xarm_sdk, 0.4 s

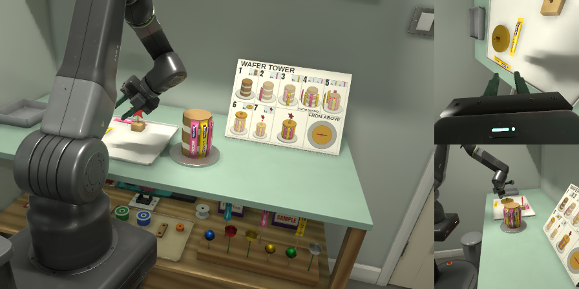R 479 219 141, -18 71 -68, 40 -58 -71, 33. Base. Camera -304 -429 561, 82 33 -46, 41 -91 9
arm.set_servo_cartesian([478.5, 219.4, 140.6, -134.0, -10.6, 24.0])
arm.set_gripper_position(257)
base.move(0.0, 0.0, 0.0)

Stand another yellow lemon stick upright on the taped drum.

arm.set_servo_cartesian([492.8, 266.5, 126.0, -143.3, 3.9, 29.2])
